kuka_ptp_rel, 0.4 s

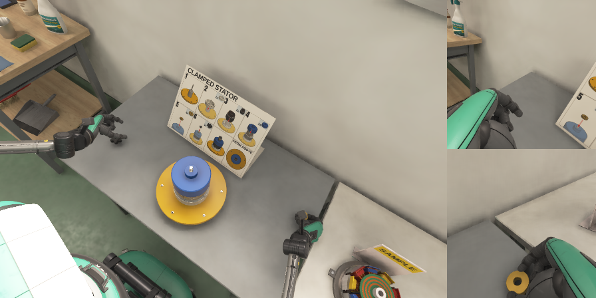R joints 36 56 -36 83 27 -42 101, 649 -420 13, 56 36 -75, 54 -84 0, 19, tips 17 23 124, 16 69 125, 6 44 72, -10 40 64, -22 39 58. L joints 32 102 -38 137 29 -50 144, 486 328 159, 60 -41 -68, -57 -82 0, 39, tips 15 -10 124, 15 -83 126, 6 -44 74, -10 -40 66, -22 -39 60. Torso joints 264. Base. Camera 202 -225 932, 48 21 -85, 54 -84 10

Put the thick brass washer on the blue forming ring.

R: GRIP(3.8)
R: SET_thumb({thumb_x -0.7, thumb_y 2.9, thumb_z -0.7})
R: SET_index({index_x 0.1, index_y -2.1, index_z -0.5})
R: SET_middle({middle_x 0.1, middle_y 0.1, middle_z -2.7})
R: SET_ring({ring_x 0.1, ring_y 0.0, ring_z -3.1})
R: SET_little({little_x 0.8, little_y 1.0, little_z -1.4})
L: PTP_REL {A1 -2.89, A2 0.83, A3 -10.87, A4 -3.47, A5 -14.97, A6 -1.63, A7 14.97}
